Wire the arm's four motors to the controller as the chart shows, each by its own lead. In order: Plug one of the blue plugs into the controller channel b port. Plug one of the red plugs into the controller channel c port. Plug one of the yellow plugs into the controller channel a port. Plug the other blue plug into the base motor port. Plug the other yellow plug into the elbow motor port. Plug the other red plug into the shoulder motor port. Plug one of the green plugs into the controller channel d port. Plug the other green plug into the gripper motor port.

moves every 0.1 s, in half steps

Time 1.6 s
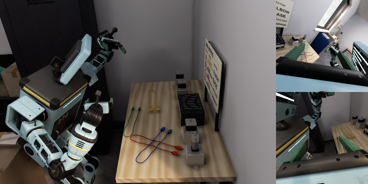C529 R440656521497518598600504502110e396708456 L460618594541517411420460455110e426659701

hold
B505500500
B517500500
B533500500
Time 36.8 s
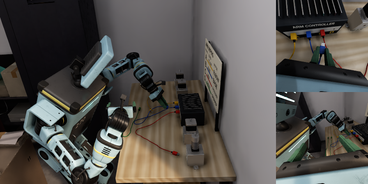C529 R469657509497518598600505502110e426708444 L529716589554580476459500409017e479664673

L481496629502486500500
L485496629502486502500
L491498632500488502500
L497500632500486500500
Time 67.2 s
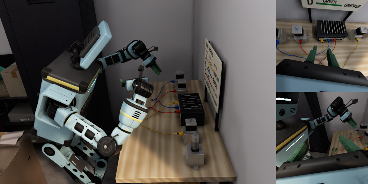C529 R482642548469518593595505531110e454689469 L524670620558579480469499405034e463661693

hold
R498500502500500500460
R498510508498502500460
R498524520494504499460
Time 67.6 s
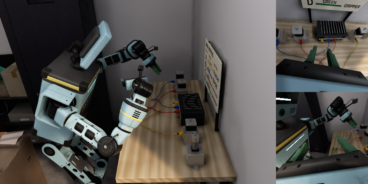C529 R481643549470519593595504530091e454690469 L524670620558579480469499405034e463661693

R495540536488508498468
R494558550485510495500
R491576564483512494500
R491590576479514494500
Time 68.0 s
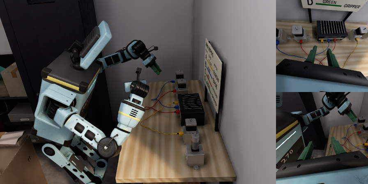C529 R480655559477530593597505523059e453693470 L524670620558579480469499405034e463661693

R490596582477516493500
R489600584477518493500
R490600582475518495500
R490600580475518495500
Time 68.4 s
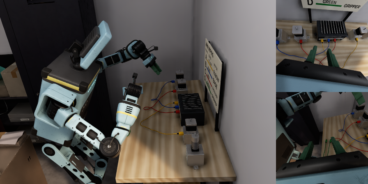C529 R478677577490547588599504510059e453697475 L524670620558579480469499405034e463661693

R490600582472518496500
R490600582472520498500
R490600582472520498500
R488598579472518498500
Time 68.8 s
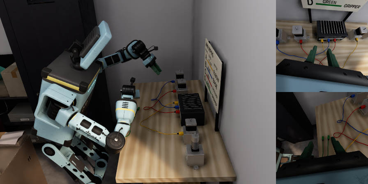C529 R476699595502564577600503495059e457699487 L524670620558579480469499405034e463661693

R489592573476518499500
R493582566480516498500
R494564552482512498500
R494548538486510499500
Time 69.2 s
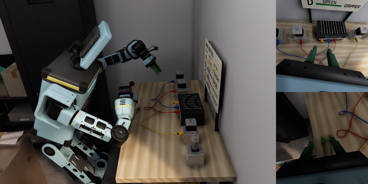C529 R474717610510576565599501484059e459702503 L524670620558579480469499405034e463661693

R497532524490506500500
R499520514494504501500
R498510508
R499506504498502500500
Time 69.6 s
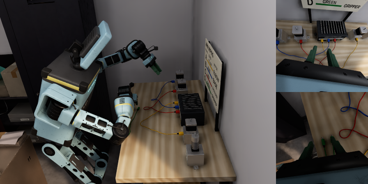C529 R474722614512579560598500481059e459703508 L524670620558579480469499405034e463661693

R500502502
hold
R500500500
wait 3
R502510502500500500470
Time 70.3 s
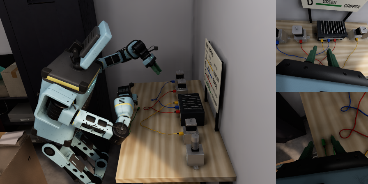C529 R474722614512579560598500480059e459703508 L524670620558579480469499405034e463661693

R502522502
R502532502
R502536500
R502532500
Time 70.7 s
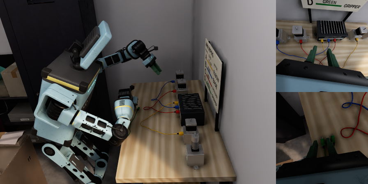C529 R474728615512579560598500480029e457705508 L524670620558579480469499405034e463661693

R500522500
R498512500
hold
hold
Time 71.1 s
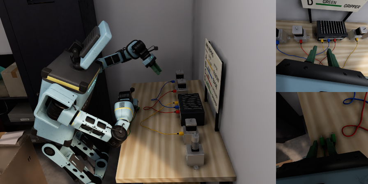C529 R474731614512579560598500480029e456707507 L524670620558579480469499405034e463661693

R500500500500500500470
hold
hold
hold
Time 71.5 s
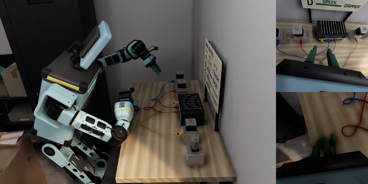C529 R474731614512579560598500480012e456707507 L524670620558579480469499405034e463661693

hold
hold
R504488499500504500500
R509478498500512500500
R516468491500522500500
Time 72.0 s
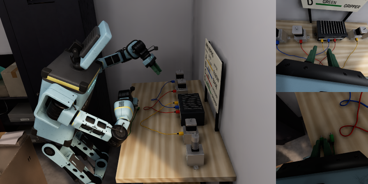C529 R475728614516579559597500474012e456706508 L524670620558579480469499405034e463661693

R531460480500532500500
R555458460500540500500
R574462446500548500500
R586468436500552500500
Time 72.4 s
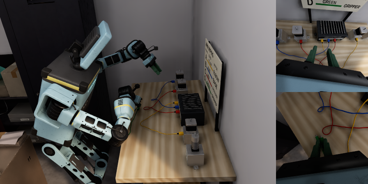C529 R488720604534579551583500445012e458704505 L524670620558579480469499405034e463661693

R591472433500554500500
R592476431500556500500
R590482430500556500500
R590490428498554500500
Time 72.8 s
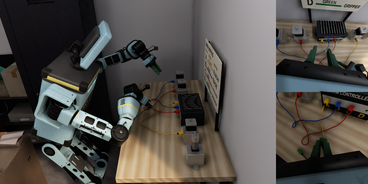C529 R508715588551579533554501416012e459701502 L524670620558579480469499405034e463661693

R590494428498554500500
R588500428500556498500e516466489
R586506430500554498500e526448485
R582508437498548500500e524450493
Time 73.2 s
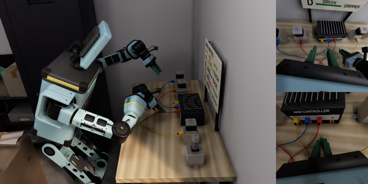C529 R527715573560579510516500401012e463694499 L524670620558579480469499405034e463661693

R572514447500542500500e518460504
R558518465500530500500e512474511
R543522480500518500500e508482512
R526520493500510500500e506486509
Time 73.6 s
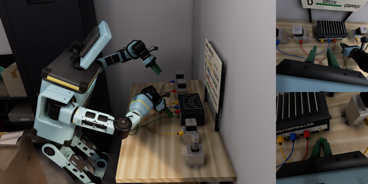C529 R538720566561579497495500400012e466688501 L524670620558579480469499405034e463661693

R517512497500506498500e505486505
R511508498
R506504499
hold
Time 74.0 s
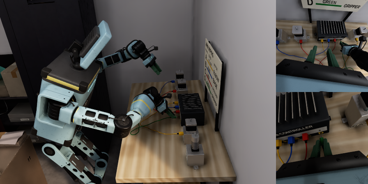C529 R540721565561579496494500400012e466686502 L524670620558579480469499405034e463661693

hold
hold
R512500500
R523498498500500502500
R525498499
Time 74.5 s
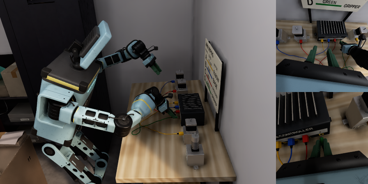C529 R543721565561579496494500400012e467685503 L524670620558579480469499405034e463661693

R520500500500500500500
R518500500498500498500
R518498500
R521498498501500496500
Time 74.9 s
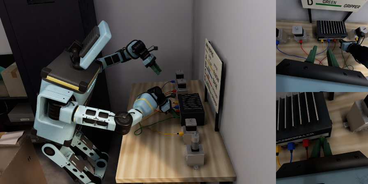C529 R546721565560580496494499400012e467684506 L524669620558579480469499405034e463661693

R525498499
R525500499499500494500
R523500498500500492500
hold
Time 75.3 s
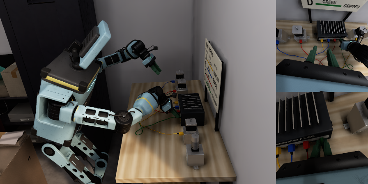C529 R547721565561579495493499400012e467684507 L524669620559579480469499405034e463661693

hold
R518502500502500492500
Re503492495
R521502498500500490500
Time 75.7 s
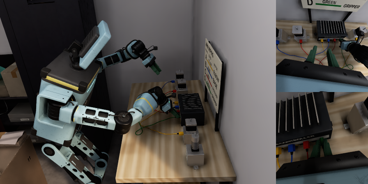C529 R547721565562578495493500400012e468683506 L524669620559579480469499405034e463661693

Re503490495
hold
hold
R509500498501500496500
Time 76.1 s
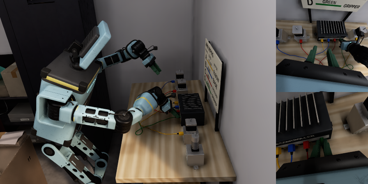C529 R547721565563577495493499400012e468682505 L524669620559579480469499405034e463661693

R500498498500500498500
R496498499500500500500
R496498499500500500518
hold
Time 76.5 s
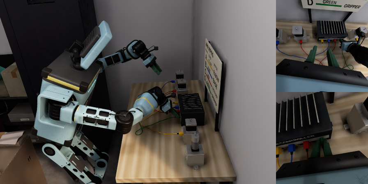C529 R547721565563577495493499400016e468682504 L524670620558579480469499405034e463661693

hold
hold
hold
hold
hold
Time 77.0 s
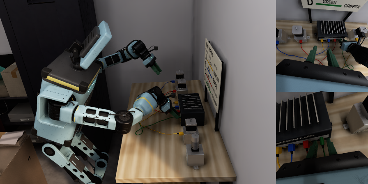C529 R547720565563577495493499400030e468682504 L524670620558579480469499405034e463661693

R492492500500494500500
R485482503500486500500
R474472509500476502500
R462470519500466502530
